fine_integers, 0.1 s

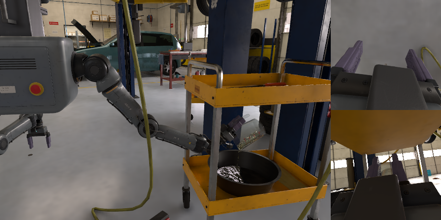R 121 -929 621, 7 -74 67, -100 -9 0, 26. L 446 210 387, 0 0 -100, 0 -100 0, 94. Base. Camera -913 -414 982, 95 -12 -27, -12 -99 0
12079,-92902,62062,6879,-6243,15533,2629,44554,20960,38663,-31412,0,0,9400,0,0,0

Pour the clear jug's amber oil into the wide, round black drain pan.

12149,-92662,62162,6680,-6148,15606,0,44557,20872,38690,-31416,0,0,9400,12,1,0
